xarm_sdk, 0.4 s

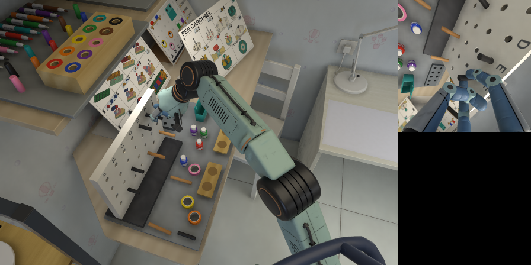R 617 -171 250, 56 14 -82, 80 18 58, 18, tips 0 28 102, 12 4 147, -10 3 147. Camera 155 264 938, 36 -51 -78, -84 -53 -4
arm.set_servo_cartesian([616.7, -171.3, 249.7, 144.8, -0.3, 103.2])
arm.set_gripper_position(110)
arm.move_thumb(0.0, 27.7, 101.5)
arm.move_index(12.5, 3.8, 146.9)
arm.move_middle(-10.4, 2.9, 146.7)

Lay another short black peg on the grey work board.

arm.set_servo_cartesian([549.8, -189.4, 249.4, 144.9, -0.3, 103.2])
arm.set_gripper_position(21)
arm.move_thumb(0.0, 27.6, 101.5)
arm.move_index(1.7, 1.3, 142.0)
arm.move_middle(-0.4, 1.4, 142.5)
